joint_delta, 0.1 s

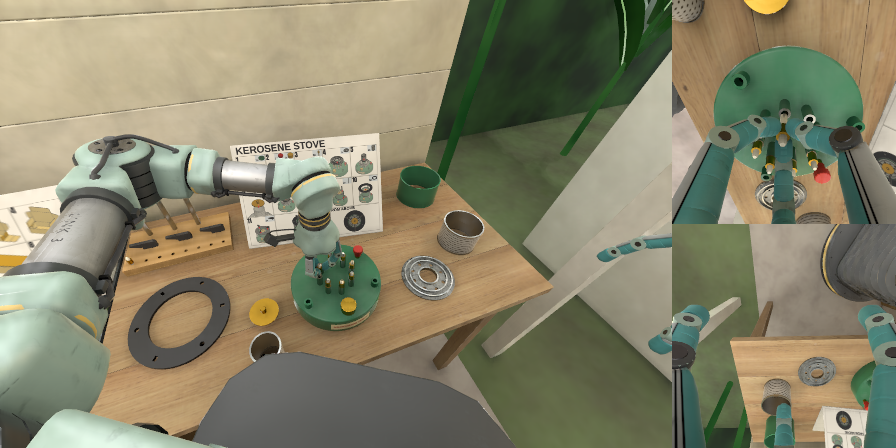R joints 112 75 -96 117 -123 126 88, 378 -401 298, 0 0 -100, 1 100 0, 142, tips 0 -82 147, 71 41 147, -71 41 147. L joints 87 33 -98 110 -126 98 101, 452 126 127, 0 0 -100, 60 80 0, 8, tips 0 11 146, 11 -6 146, -11 -7 146. Torso joints 407. Base. Camera 105 14 644, 68 14 -72, 20 -98 0

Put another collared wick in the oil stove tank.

Ri500500500 L498500499499498498501492t500492497i492505495m508504496 B500500500
